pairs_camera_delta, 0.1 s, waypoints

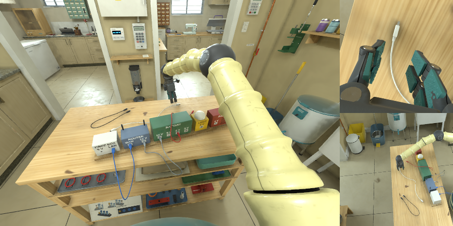R 20 -113 1024, 17 75 64, 28 59 -76, 50. Base. Camera 631, 0 -78 -62

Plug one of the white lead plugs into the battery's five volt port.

position x=+1 y=+1 z=+3 rotation rx=+0.2 ry=-0.5 rz=-0.2 grip=+1 | base forward=+0 left=+0 turn_left=+0.0
